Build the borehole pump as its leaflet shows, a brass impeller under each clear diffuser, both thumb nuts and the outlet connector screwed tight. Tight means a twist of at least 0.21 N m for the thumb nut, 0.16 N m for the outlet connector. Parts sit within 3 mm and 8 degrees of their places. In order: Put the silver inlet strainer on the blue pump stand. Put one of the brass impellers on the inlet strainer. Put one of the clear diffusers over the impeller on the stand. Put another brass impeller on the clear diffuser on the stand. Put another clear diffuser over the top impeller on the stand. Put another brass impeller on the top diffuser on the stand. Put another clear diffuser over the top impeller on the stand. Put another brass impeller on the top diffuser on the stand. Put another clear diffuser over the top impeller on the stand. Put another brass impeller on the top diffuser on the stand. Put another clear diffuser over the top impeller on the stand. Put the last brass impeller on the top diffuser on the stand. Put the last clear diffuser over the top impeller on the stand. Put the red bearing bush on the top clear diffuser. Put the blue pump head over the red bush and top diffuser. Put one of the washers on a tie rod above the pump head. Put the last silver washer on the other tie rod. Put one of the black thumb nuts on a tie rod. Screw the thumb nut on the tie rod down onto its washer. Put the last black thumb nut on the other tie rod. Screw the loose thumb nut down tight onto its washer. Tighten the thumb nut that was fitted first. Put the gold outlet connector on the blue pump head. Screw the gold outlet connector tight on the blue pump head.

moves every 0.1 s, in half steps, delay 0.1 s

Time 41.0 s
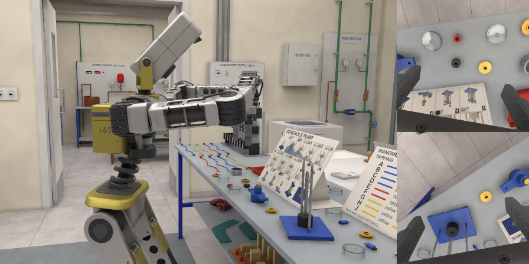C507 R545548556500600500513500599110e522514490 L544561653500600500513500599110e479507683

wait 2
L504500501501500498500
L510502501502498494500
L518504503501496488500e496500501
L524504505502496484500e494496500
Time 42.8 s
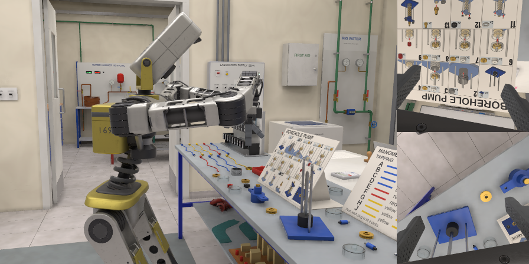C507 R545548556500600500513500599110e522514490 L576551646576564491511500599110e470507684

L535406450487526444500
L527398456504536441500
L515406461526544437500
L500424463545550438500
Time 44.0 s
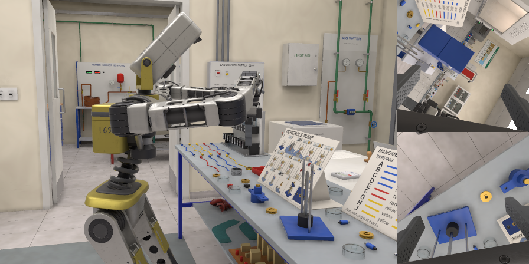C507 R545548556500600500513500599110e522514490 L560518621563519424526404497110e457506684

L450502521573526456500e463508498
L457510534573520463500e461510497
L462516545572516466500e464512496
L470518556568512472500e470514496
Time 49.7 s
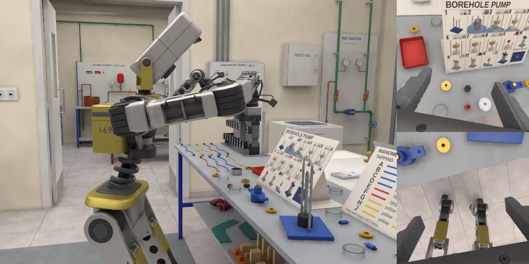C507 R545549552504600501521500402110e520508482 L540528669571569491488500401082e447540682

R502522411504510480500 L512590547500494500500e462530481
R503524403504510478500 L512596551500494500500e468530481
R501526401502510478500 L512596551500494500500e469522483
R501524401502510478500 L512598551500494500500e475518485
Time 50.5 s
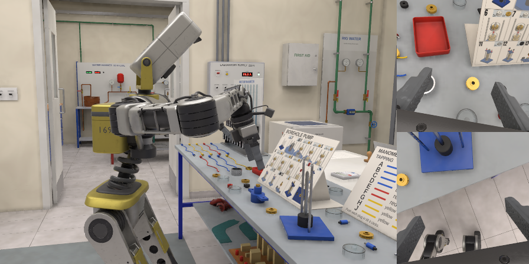C507 R546560510536593503507500400110e493518441 L545570691572570497496499400082e438549676

R501522401500510479500 L512596551501494498500e513516498
R502522399500510477500 L512596551501494498500e521520500
R502522399500510477500 L513592549500494500500e527520501
R502522399500510477500 L512582545500494500500e529520500
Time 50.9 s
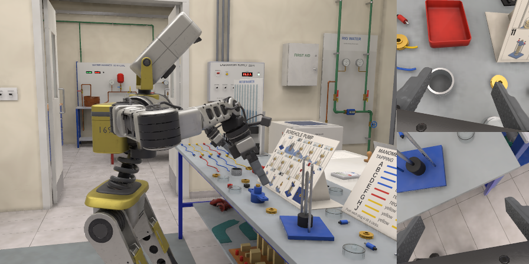C507 R546565488551586500499500400110e471522430 L548591702572570500500500400082e442553676

R502522399498512477500 L509558534
R502524399498512479500 L507536521500498500500
R500520404498510479500 L504516509
R501518415497508480500
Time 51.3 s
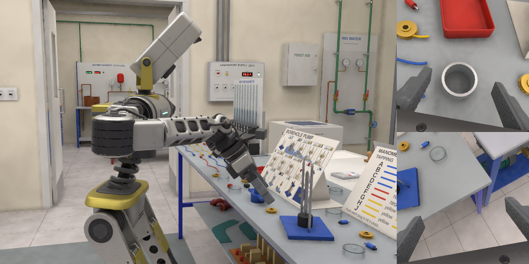C507 R547570466565576494491500400110e450523427 L549603708572570501502500400082e446555676

R500512440498506487500
R500508465500504492500
R501504484499502496500
R500502494
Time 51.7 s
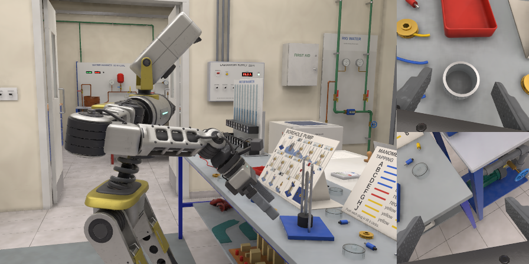C507 R547572454571570491487500401110e444523427 L549603708572570501502500400082e445555676

hold
hold
L510504501
L520512502
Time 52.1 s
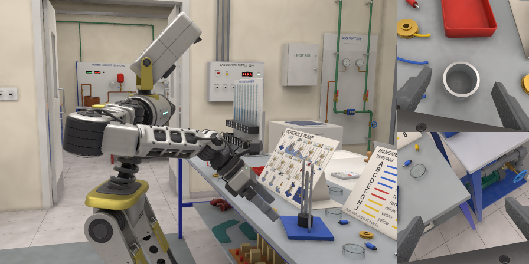C507 R547572454571569490487500401110e444523427 L550603708572570501502500400082e446555676

L523524500
L519536499500498500500
L513538499
L506534500e513520491
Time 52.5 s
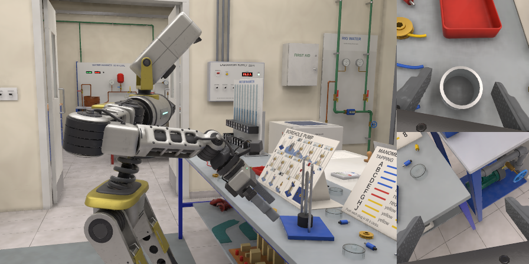C507 R547572454571569490487500401110e444523427 L554610708572570502503500400082e451556677

L502524501
L500514500
R500500500 L498506499
hold
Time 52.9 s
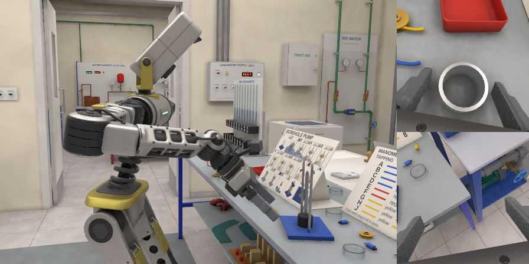C507 R547572454571569491487500401110e444523427 L554613708572570502503500400082e452558676

L500500500500500500467
L500500500
hold
hold
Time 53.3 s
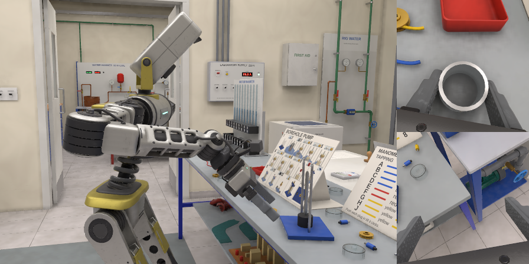C507 R547572454571569491487500401110e444523427 L554613708572570502503500400057e452559676

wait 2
L500486500500500500490
L501470496
L501454482
L503446461
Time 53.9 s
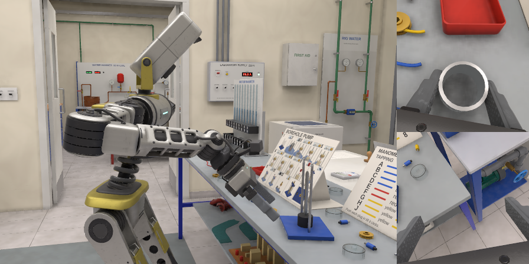C507 R547572454571569490487500401110e444523427 L554609707572570502503500400056e450555677

L506452433500502500500e475486501
L509464409e478498496
L509470396501502498500e483502495
L508470392e491504495
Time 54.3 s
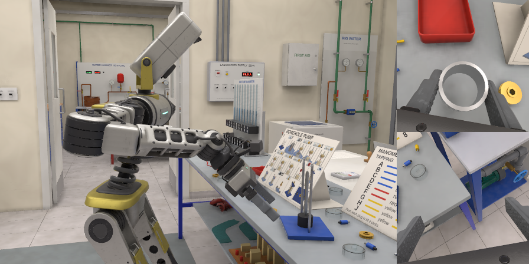C507 R547572454571569490487500401110e444523427 L556600691572570502502501400056e446553677

L508470392498502499500e499510496
L510468393e512514495
L509470394500502500500e520514497
L510468399500502500500e532474519
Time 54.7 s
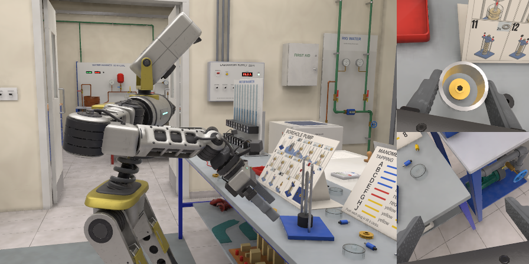C507 R547572454571569490487500401110e444523427 L558593668572569501501501400056e447556676

L510468399e557408549
L510472393498502501500e585376553
L509472388498504501500e605384534
L508470392e617398512
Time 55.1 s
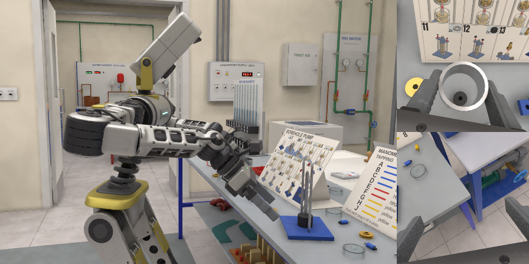C507 R547572454571569490487500401110e444523427 L560586645572570500499501400056e464534685

L508470392e627406492
L510470393498502499500e629422476
L510468393e624446458
L508470390e619474447
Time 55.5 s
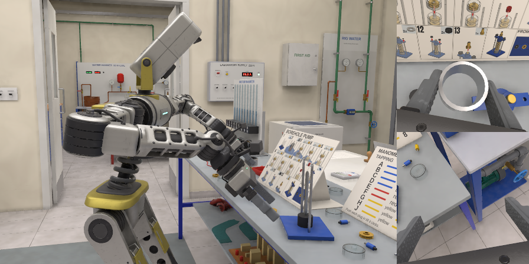C507 R547572454571569490487500401110e444523427 L562580622572569499498500400056e491517680

L510470391500502500500e614482437
L510470393
L510468393498502499500
L508468392498504499500e584470409
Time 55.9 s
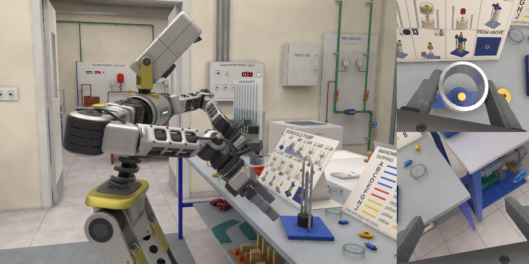C507 R547572454571569490487500401110e444522427 L564573598572570498497500400056e515513664

L509468394e573470402
L512468393e564474400
L514468394500502500500e552478396
L519468395e541480399
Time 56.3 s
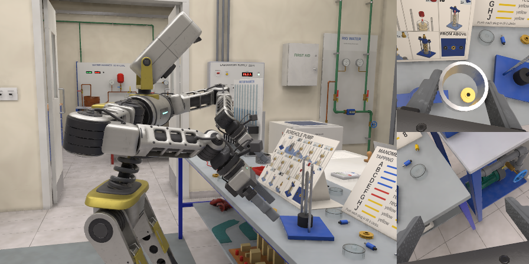C507 R547572454571569490487500401110e444523427 L566566574572569497496500400056e529507642

L525470397500502500500e532486403
L531470397e523488403
L537470398500504500500e516490407
L541470401e509492411
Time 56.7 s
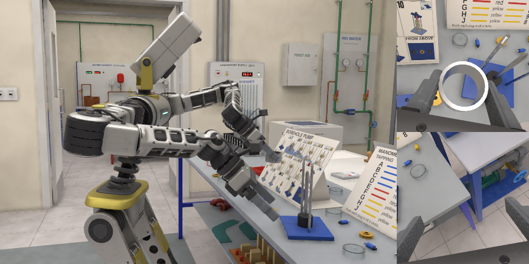C507 R547572454571569490487500401110e444523427 L572560551571570497495500400056e535504621

L539472407
L539472415499502498500
L531478436
L520488460
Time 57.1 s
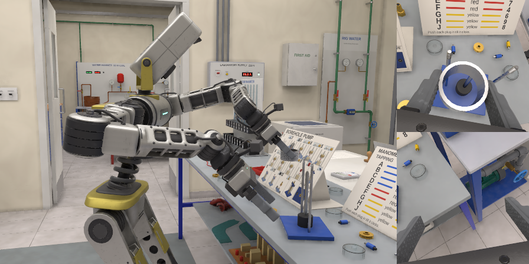C507 R547572454571569490487500401110e444523427 L580554532572570495493500400056e535504604

L509494482
hold
hold
hold
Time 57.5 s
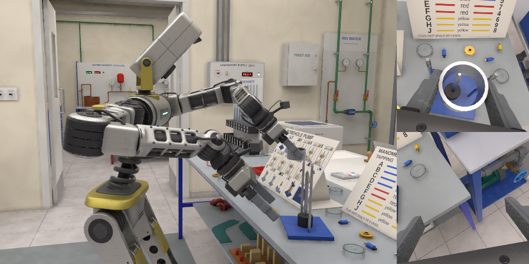C507 R547572454571569491487500401110e444523427 L582553528572569495493500400056e535504602

hold
L515502500
L527506499
L540512499
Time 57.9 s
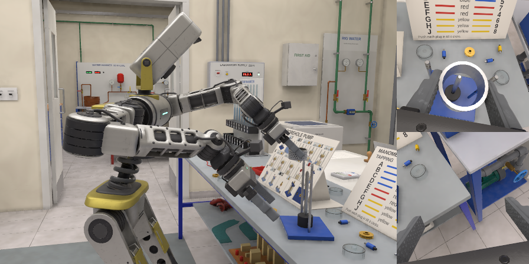C507 R547572454571569490487500401110e444523427 L585554528572569495493500400056e535505602

L544520498
L532540499
L513562499
L502576501
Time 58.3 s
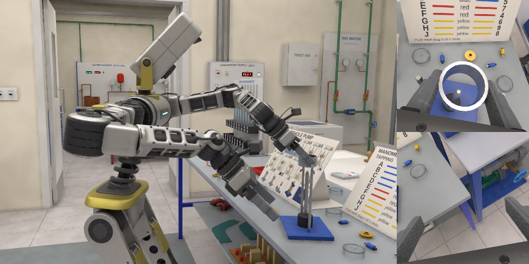C507 R547572454571569490487500401110e444523427 L591562528572569495493500400056e536511600

L500582500
L500584500e501538488
L500584500
L500584500
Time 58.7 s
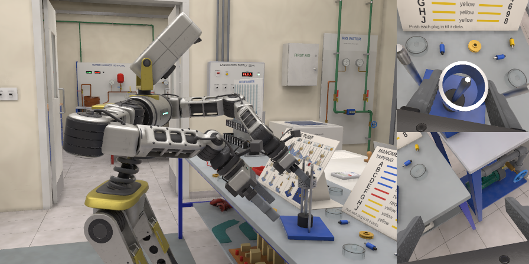C507 R547572454571569491487500401110e444523427 L592581528572569495493500400056e536520597

L498584501
L498574501
L500562500
L500544500
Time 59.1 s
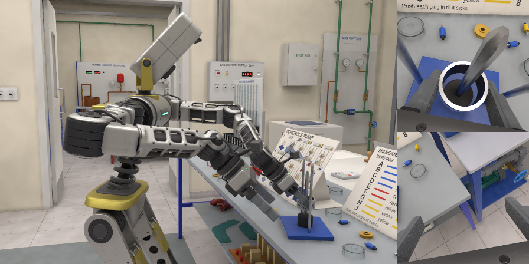C507 R547572454571569490487500401110e444523427 L592597528572569495493500400056e535530595

L498530499
L500526500
L500530500
L500532500
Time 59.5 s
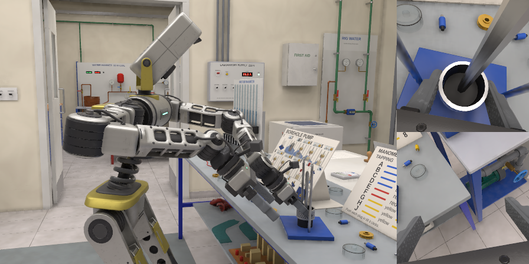C507 R547572454571569490487500401110e444523427 L591604528572569495493500400056e535535593

L500528500
L500522500
L500514500
hold
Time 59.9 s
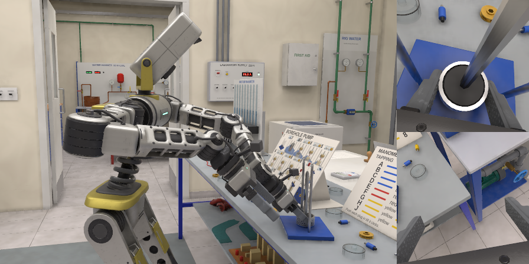C507 R547572454571569490487500401110e444523427 L591609528572569495493500400056e534538592

hold
hold
L500500500500500500514
L500500500500500500509
hold
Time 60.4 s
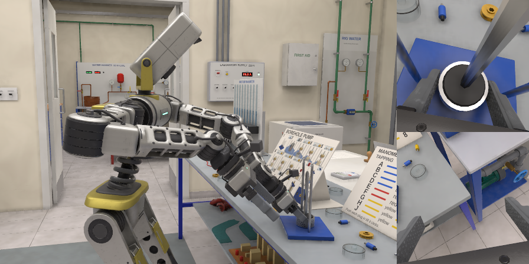C507 R547572454571569491487500401110e444523427 L591609528572569495493500400065e534538592

hold
L491500502
L479498502
L460492503e505484512
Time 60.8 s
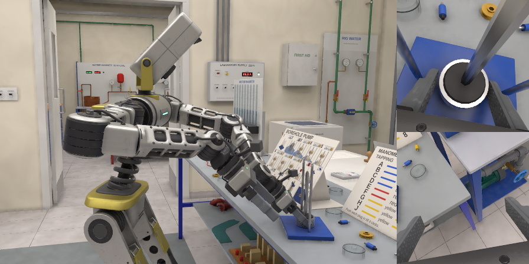C507 R547572454571569491487500401110e444523427 L589609528572569495493500400065e534538593

L436488505e507480512
L431488516500496500500
L441490531500490500500
L458492553502482501500
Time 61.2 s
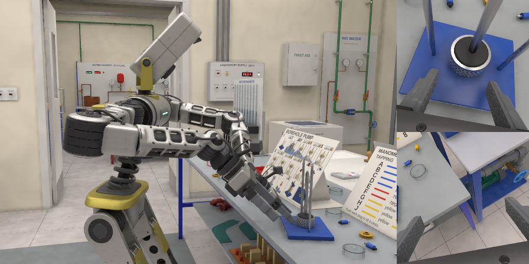C507 R547572454571569491487500401110e444523427 L576607532572569497496500400065e535535597

L472496577502472501500
L482498593500464500500
L484498599499462502500e505496547
L482498599501464502500e503494547
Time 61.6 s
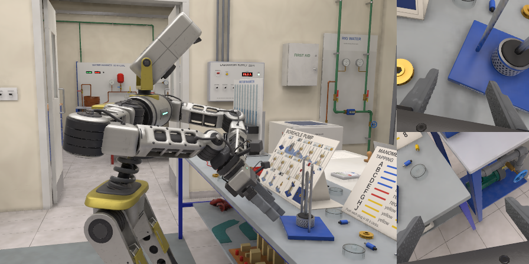C507 R547572454571569491487500401110e444523427 L571606550571570514519500402065e537534607

L484496593502464501500e501498546
L486498577500470500500e500502537
L490500551500480500500
L494500527502488501500
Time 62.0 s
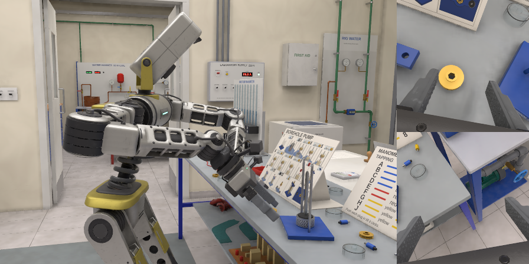C507 R547572454571569491487500401110e444523427 L568605566566570528539499408065e537534615

L499500512
hold
L500500500
hold
L504504501
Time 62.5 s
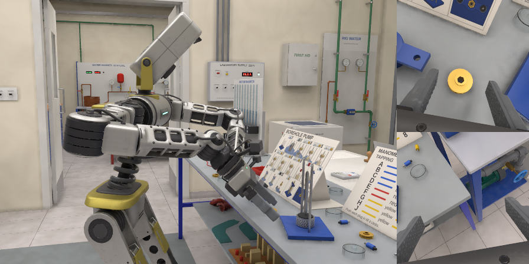C507 R547572454571569491487500401110e444523427 L567605568565570530541500409065e537534615

L509510505
L514520508
L520530510
L520534510
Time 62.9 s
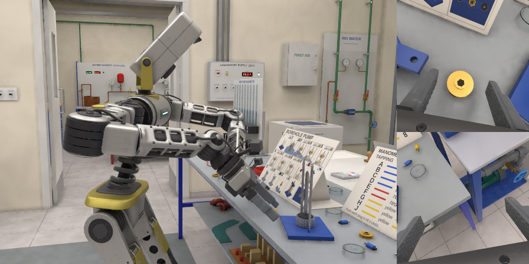C507 R547572454571569491487500401110e444523427 L570609569565570530542500409065e536536616

L511530505
L504522501
L502516501
L500508500
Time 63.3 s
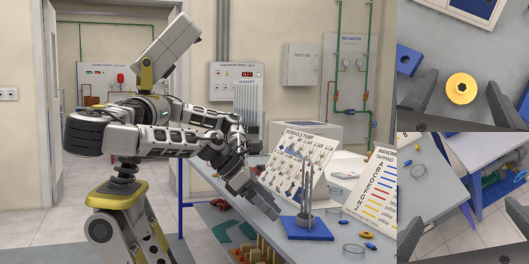C507 R547572454571569491487500401110e444523427 L572614570565570530541501409065e536539615

hold
L500500500
L500500500500500500467
hold
hold
